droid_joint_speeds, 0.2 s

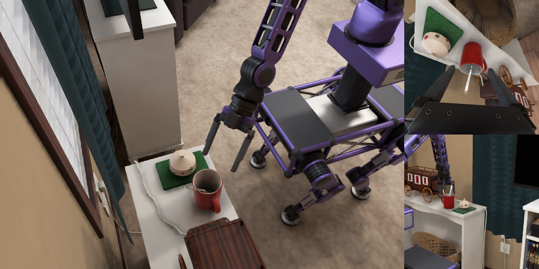R joints -5 50 17 96 11 0 -33, 640 243 130, 50 34 -80, -56 83 0, 80. Torso joints 55. Camera 858 697 825, -22 -60 -76, -94 34 0

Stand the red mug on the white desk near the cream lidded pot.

[0.15, -0.46, 0.09, 0.38, 0.00, 0.10, 0.04, 0.00, -0.001]
